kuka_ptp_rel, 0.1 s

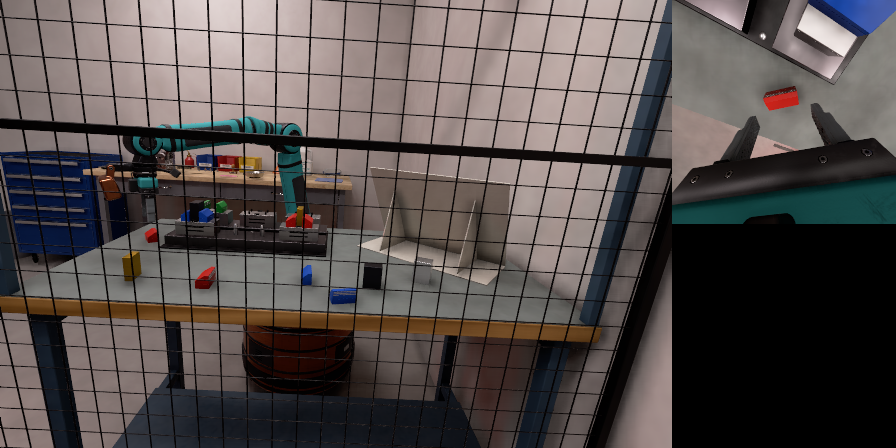R joints 52 8 90 0 81 10, 480 -538 83, 0 0 -100, 88 47 0, 73. Base. Camera 1563 -170 346, -95 20 -25, 19 98 6

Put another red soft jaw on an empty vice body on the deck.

PTP_REL {A1 0.09, A2 0.09, A3 1.33, A4 0.00, A5 -1.41, A6 -0.09}
